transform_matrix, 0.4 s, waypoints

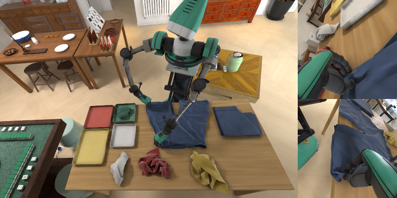R 397 -193 21, 0 0 -100, -3 100 0, 0, tips 12 43 124, 23 51 126, 8 55 128, -12 47 122, -27 49 109. L 690 47 16, 13 13 -98, -70 71 0, 22, tips 15 -28 124, 21 -66 125, 4 -63 126, -12 -62 122, -28 -65 109. Base. Camera 1063 233 1108, -53 -32 -79, -41 91 -9
right matrix: -1.000 -0.029 0.002 0.397 -0.029 1.000 0.005 -0.193 -0.002 0.005 -1.000 0.021; gripper: 0.000; thumb: 0.012 0.043 0.124; index: 0.023 0.051 0.126; middle: 0.008 0.055 0.128; ring: -0.012 0.047 0.122; little: -0.027 0.049 0.109
left matrix: -0.699 -0.704 0.125 0.690 -0.693 0.710 0.125 0.047 -0.177 0.001 -0.984 0.016; gripper: 0.022; thumb: 0.015 -0.028 0.124; index: 0.021 -0.066 0.125; middle: 0.004 -0.063 0.126; ring: -0.012 -0.062 0.122; little: -0.028 -0.065 0.109
base: 0.000 0.000 0.000

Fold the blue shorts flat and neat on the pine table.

right matrix: -1.000 -0.029 0.002 0.397 -0.029 1.000 0.004 -0.193 -0.002 0.004 -1.000 0.020; thumb: 0.019 0.076 0.106; index: 0.019 0.029 0.116; middle: 0.004 0.040 0.120; little: -0.028 0.050 0.109
left matrix: -0.700 -0.704 0.122 0.688 -0.692 0.710 0.127 0.050 -0.176 0.004 -0.984 0.014; gripper: 0.009; thumb: 0.015 -0.035 0.124; index: 0.021 -0.060 0.125; middle: 0.004 -0.055 0.126; ring: -0.012 -0.053 0.122; little: -0.028 -0.057 0.109
